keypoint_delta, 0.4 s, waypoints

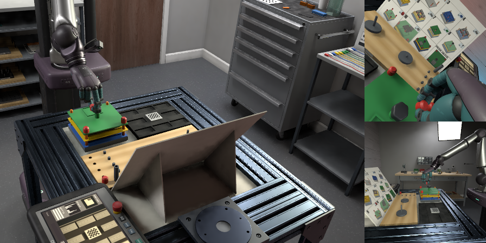R -237 656 1097, 3 100 -5, 68 -5 -73, 11, tips 15 32 125, 23 57 125, 7 60 126, -10 42 57, -21 41 52. Base. Camera 1643, 5 53 84, 100 -9 0

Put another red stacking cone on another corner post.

R442505534507500491493501510t501508498i499496499m499494497r500500500l501499500 B500500500
